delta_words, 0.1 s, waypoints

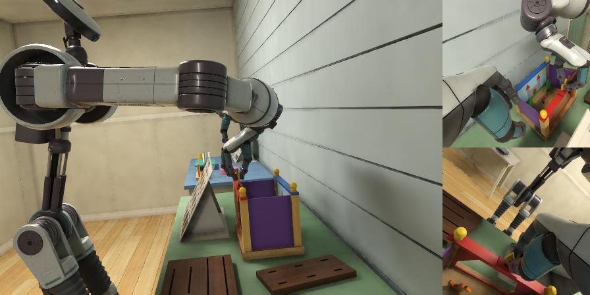R 38 238 1227, -4 99 10, -100 -3 -4, 2, tips 21 46 153, 29 67 155, 5 68 154. L 41 151 1443, -12 96 -27, -91 0 41, 38, tips 21 -29 153, 30 -87 154, 6 -87 155. Base. Camera 1252, -1 11 99, 100 9 0

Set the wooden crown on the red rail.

R down 2 ccw 1 tipright 1 close 2t501511496i500492498m500498499 L up 1 tipaway 0 open 1t500500500i500500500m500500500 B500500500
